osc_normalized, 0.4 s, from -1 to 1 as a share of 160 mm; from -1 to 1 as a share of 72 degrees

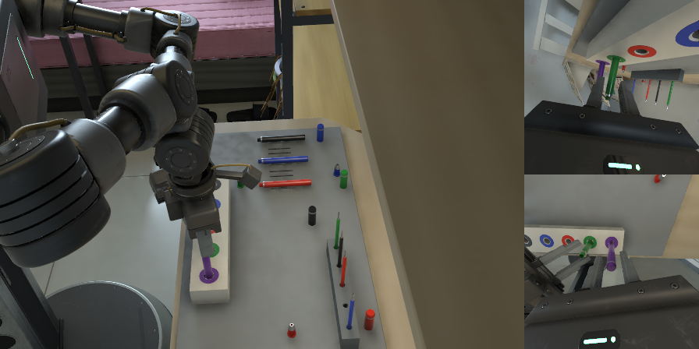R 398 -358 1046, 0 0 -100, 6 -100 0, 30. L 405 -291 1000, 20 -85 -49, 97 23 0, 26. Base. Camera 382 -942 1742, 14 70 -70, 97 -24 -4

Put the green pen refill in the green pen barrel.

[0.425, 0.008, 0.040, 0.001, 0.002, 0.248, 0.45, 0.001, -0.002, -0.002, 0.000, 0.000, 0.000, 0.52, 0.000, 0.000, 0.000]
